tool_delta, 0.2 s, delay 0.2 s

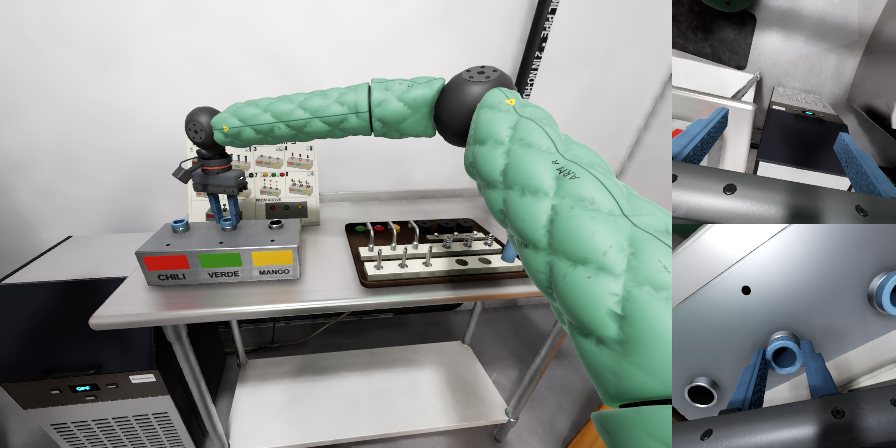R -265 286 577, 0 100 0, -98 0 22, 34. L -551 143 278, 0 100 0, -99 0 -10, 110. Base. Head -6 27. Camera 1344, 0 46 89, 100 -1 0

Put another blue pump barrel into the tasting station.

R499500500500500500517 L499500500 B500500500 E501500
